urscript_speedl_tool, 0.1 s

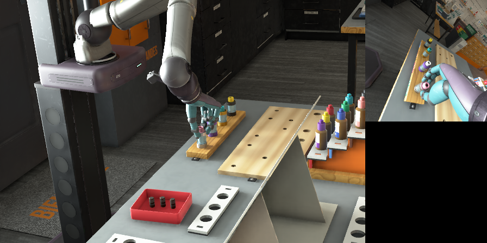R -3 668 1541, -3 100 1, 62 1 79, 21, tips 13 29 124, 24 65 125, 5 64 124, -10 42 56, -22 41 51. Base. Camera 733, -3 38 92, 100 8 0

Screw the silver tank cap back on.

speedl(in_tool([-0.003, -0.004, 0.008, -0.08, 0.04, 2.03]), a=5)
rq_move(239)
set_thumb([0.000, 0.000, 0.000])
set_index([0.000, 0.000, 0.000])
set_middle([0.000, 0.000, 0.000])
set_ring([0.000, 0.000, 0.000])
set_little([0.000, 0.000, 0.000])
set_base([0.000, 0.000, 0.00])
